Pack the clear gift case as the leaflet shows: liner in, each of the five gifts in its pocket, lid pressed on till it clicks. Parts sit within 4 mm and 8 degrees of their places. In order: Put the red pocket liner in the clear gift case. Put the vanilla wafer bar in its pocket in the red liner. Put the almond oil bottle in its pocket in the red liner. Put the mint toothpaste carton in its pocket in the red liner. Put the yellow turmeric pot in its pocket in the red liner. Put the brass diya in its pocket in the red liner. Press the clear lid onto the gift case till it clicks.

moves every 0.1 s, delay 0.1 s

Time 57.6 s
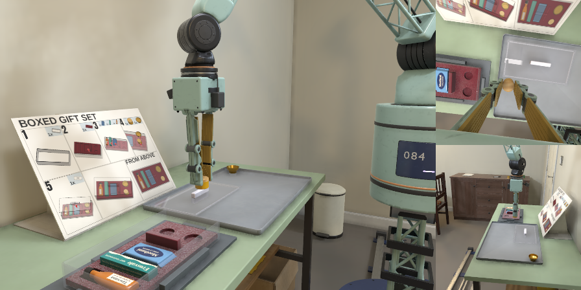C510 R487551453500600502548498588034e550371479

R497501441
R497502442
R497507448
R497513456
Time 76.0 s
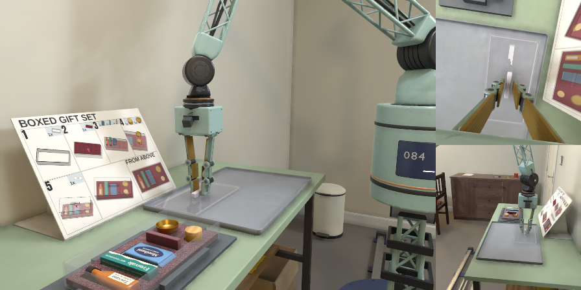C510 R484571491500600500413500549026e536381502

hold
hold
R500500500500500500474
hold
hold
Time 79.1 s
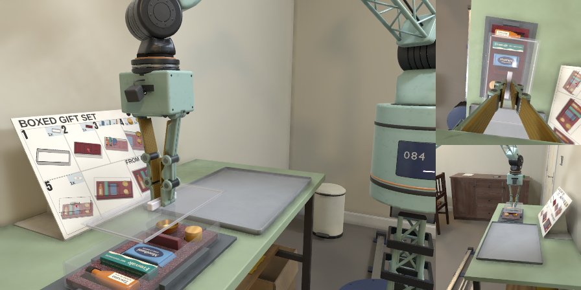C510 R469550411501600502413500549013e547391456

R495506474
R496508484
R498508492
R499507497
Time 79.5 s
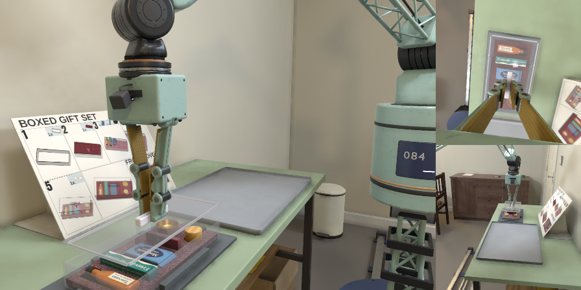C510 R467553399501600501413500549013e547398450

R500504499
R500502500
hold
R500501500
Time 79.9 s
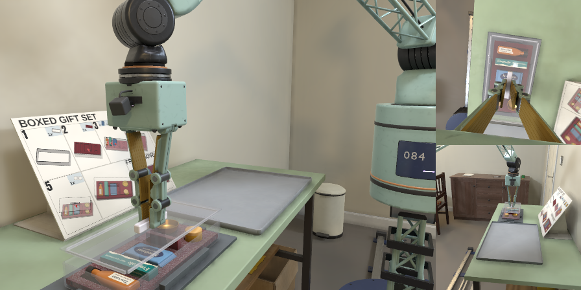C510 R467555398500600500413500549013e546399450

hold
hold
hold
R499502501
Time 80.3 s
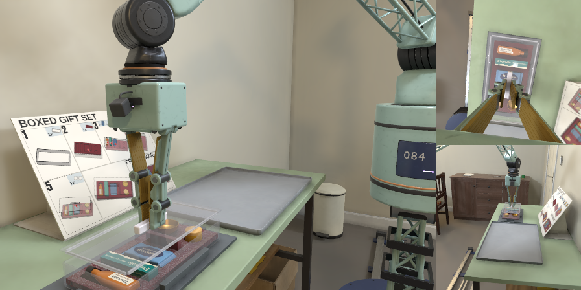C510 R467555398500600500413500549013e546400450

R498504502
R498506502
R499506501
R500507500
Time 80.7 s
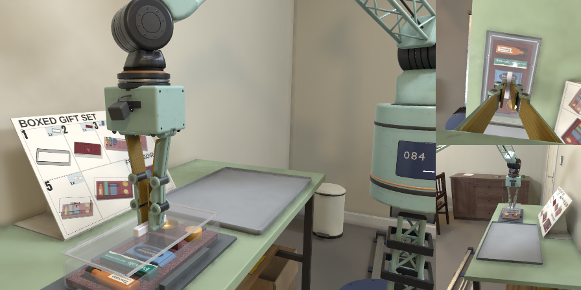C510 R466557399500600500413500549013e545401450

R500507500
R500506500
R500504500
R501502500
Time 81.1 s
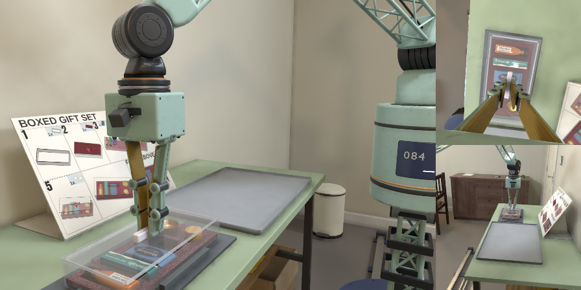C510 R466560399500600500413500549013e545402449

hold
hold
R501499500
R500497500
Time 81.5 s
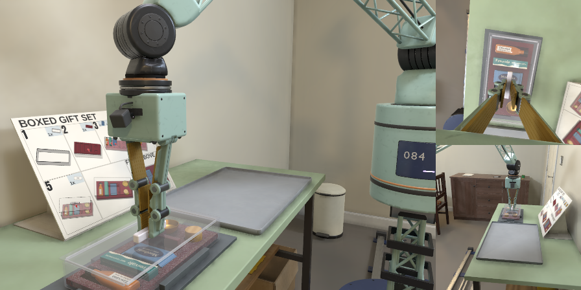C510 R466560399499600500413499549013e545402449

R500496500
R500496500
R500497500
hold
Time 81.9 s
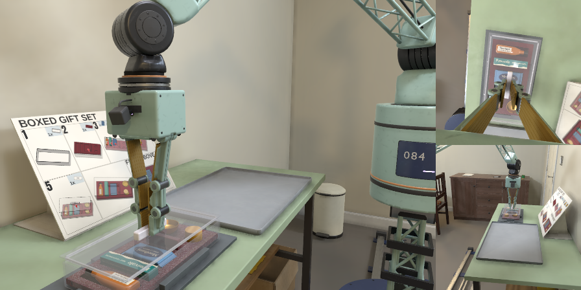C510 R467558399500600500413500549013e545402450

R500499500
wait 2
R500502500
R500504500
R500505500
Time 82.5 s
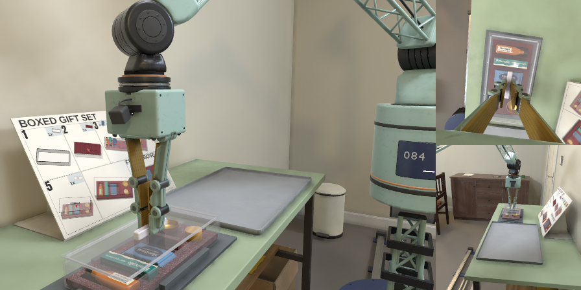C510 R466559399500600500413500549013e545402450

R500504500
hold
hold
hold
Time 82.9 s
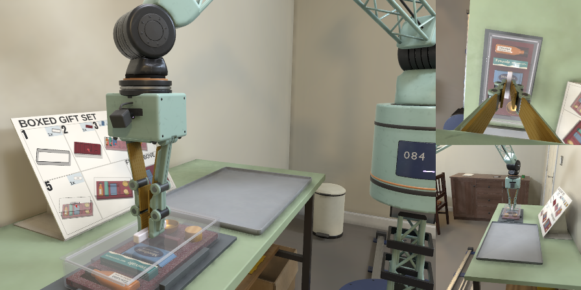C510 R466560399499600500413499549013e545402449

hold
R501501500
hold
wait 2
R500500500
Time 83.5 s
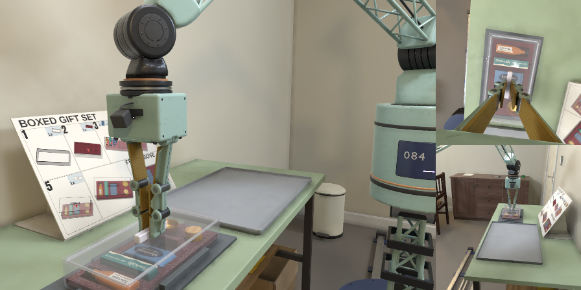C510 R467560399500600500413500549013e545402449

hold
hold
hold
R500502500
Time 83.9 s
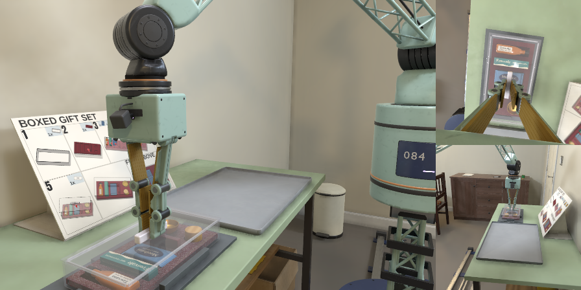C510 R467560399500600500413500549013e545403449

R500504500
R500506500
R500508500
R500509500
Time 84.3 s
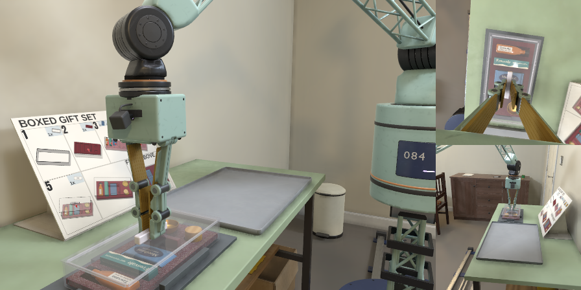C510 R467560399500600500413501549013e545403449

R500511500
R500512500
R500512500
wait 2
R500511500
R500509500
R500507500
R500504500
R500502500
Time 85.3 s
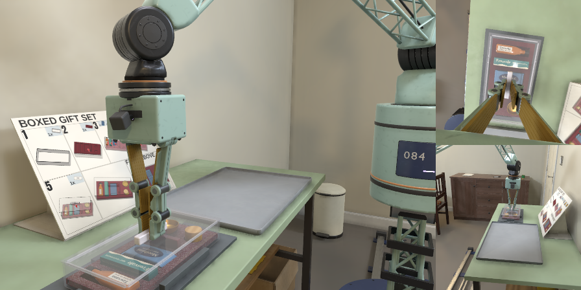C510 R467561399500600500413500549013e545403449

R500501500
R500500500
hold
hold
R500501500500500500514
R500501500500500500507
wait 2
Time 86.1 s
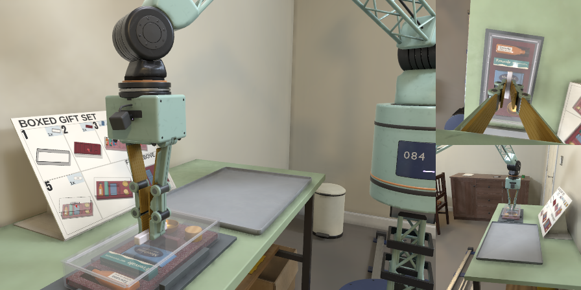C510 R467561399500600500413500549015e545403449

hold
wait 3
R500493500
R500485500
R500474500
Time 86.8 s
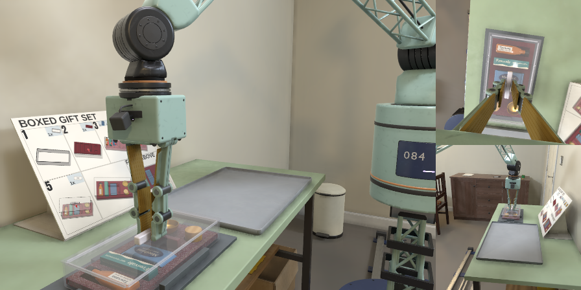C510 R467560399500600500413500549020e545403449

R500469500500500500530
R500465500
R500464500
R500470500
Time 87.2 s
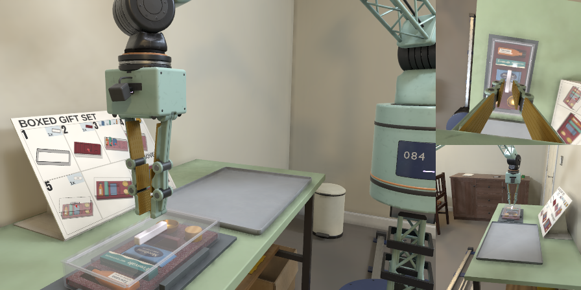C510 R467548399499600499413500549031e548395451

R500476500
R500484500
R500488500
hold
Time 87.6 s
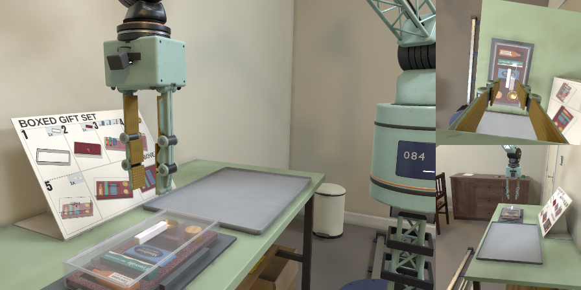C510 R467537399500600499413500549050e551389453

R500499500
hold
hold
hold
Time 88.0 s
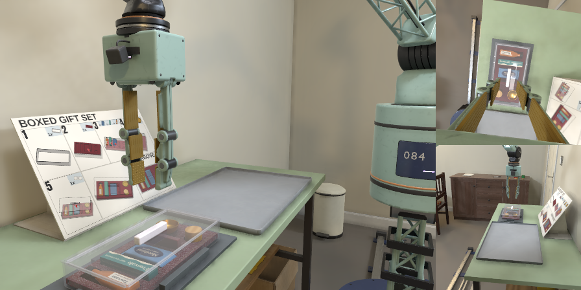C510 R467536399500600500413500549050e551388453

hold
hold
hold
hold
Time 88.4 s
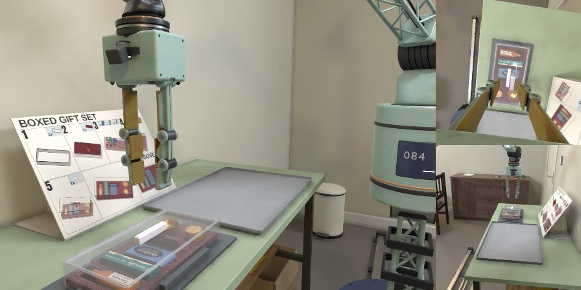C510 R467536399500600500413500549050e551388453

hold
hold
hold
hold
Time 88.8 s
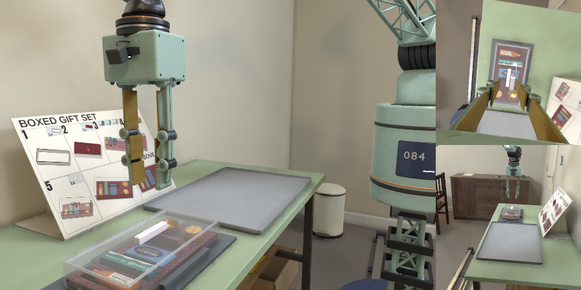C510 R467536399500600500413500549050e551388453

done
